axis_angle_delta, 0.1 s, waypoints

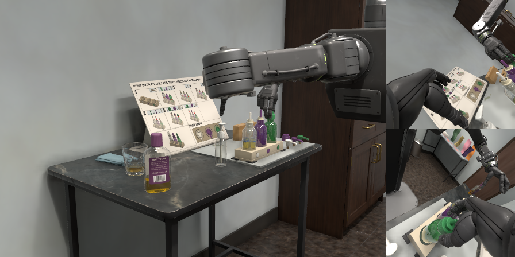R 442 -128 147, 0 0 -100, -26 97 0, 43, tips 12 11 105, 20 67 106, 6 67 106, -8 34 55, -18 33 50. L 475 135 220, 48 -43 -77, -57 51 -64, 80, tips 13 7 104, 18 -86 105, 3 -85 106, -11 -86 103, -24 -86 87. Base. Camera -310 1153 397, 65 -73 -20, -75 -66 -1

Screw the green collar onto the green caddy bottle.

right position: -0.1 0.1 0.2; rotation: -0.27 -0.32 -0.91 0.5; gripper: 4.4; thumb: 0.0 -0.1 0.0; index: 0.1 0.1 0.0; middle: 0.0 0.1 0.0; little: 0.1 0.0 -0.1
left position: 0.0 0.0 0.0; rotation: -0.94 -0.30 -0.14 0.1; gripper: 8.0; thumb: 0.1 0.0 0.0; index: 0.0 0.0 0.0; middle: 0.0 0.0 0.0; ring: 0.0 0.0 0.0; little: 0.0 0.0 0.0
base: 0.0 0.0 0.0
